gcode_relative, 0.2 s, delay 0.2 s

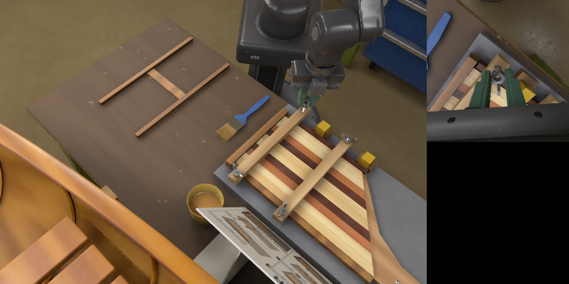R 427 63 93, 0 0 -100, -13 99 0, 18. Base. Camera 1040 -97 846, -52 -6 -85, -14 99 2

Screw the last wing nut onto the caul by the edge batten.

G91 G1 X0.0 Y0.0 Z0.0 A0.0 B0.0 C0.0 S0.0
